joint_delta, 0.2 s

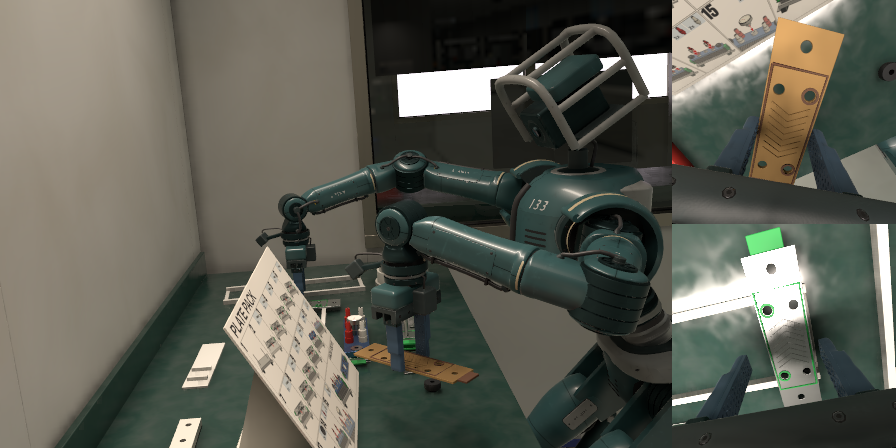R joints 106 27 -125 52 -61 78 17, 614 -283 832, 0 0 -100, 2 -100 0, 70. L joints 101 74 -84 109 -81 105 -6, 397 365 921, 0 0 -100, -68 -73 1, 51. Torso joints 253. Base. Camera 461 1409 1365, 3 -98 -21, -100 -1 -8

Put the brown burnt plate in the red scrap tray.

R492501499505497489503500 L500544490458474497469490 B500500500
